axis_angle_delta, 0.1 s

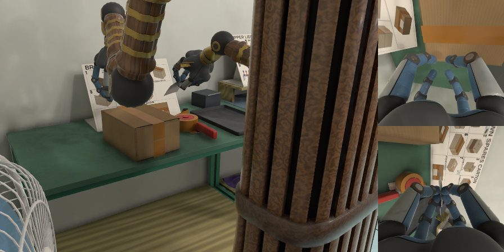R 612 -188 1019, 80 1 -60, 43 -70 57, 7, tips 0 -14 176, 12 1 175, 2 13 175, -7 0 177. L 663 93 996, 14 0 -99, -70 -70 -10, 39, tips 0 29 179, 29 0 179, 0 -30 179, -29 0 179. Base. Camera -439 622 1296, 73 -59 -33, -63 -78 1

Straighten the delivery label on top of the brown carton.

right position: -1.5 6.0 0.1; rotation: 0.04 -1.00 0.00 0.4; gripper: 0.0; thumb: 0.0 0.4 -0.2; index: -0.6 0.0 -0.3; middle: -0.2 -0.6 -0.3; ring: 1.0 0.0 -0.6
left position: 0.0 0.0 0.0; gripper: 4.0; thumb: 0.0 0.0 0.0; index: 0.0 0.0 0.0; middle: 0.0 0.0 0.0; ring: 0.0 0.0 0.0
